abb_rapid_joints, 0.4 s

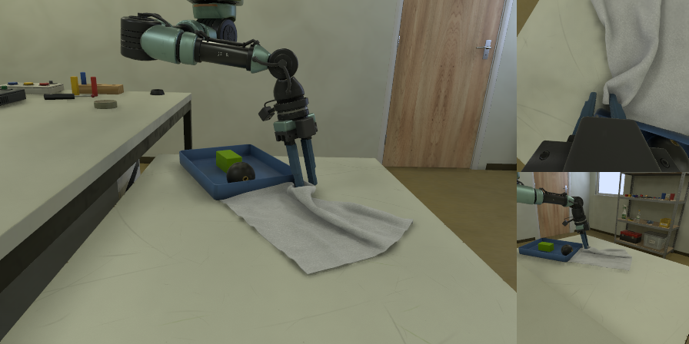R joints 31 89 -99 113 81 -69 49, 423 221 743, 9 23 -97, 58 -80 -14, 24. Torso joints 411. Camera 1189 103 1019, -95 2 -32, 1 100 2
MoveAbsJ [30.6,88.6,-98.7,113.0,81.4,-68.6,48.8], vmax, fine, tool0;
g_MoveTo 24.5;
Set_torso [411.2];

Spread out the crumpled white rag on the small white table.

MoveAbsJ [29.9,93.2,-92.4,111.2,88.5,-74.0,47.5], vmax, fine, tool0;
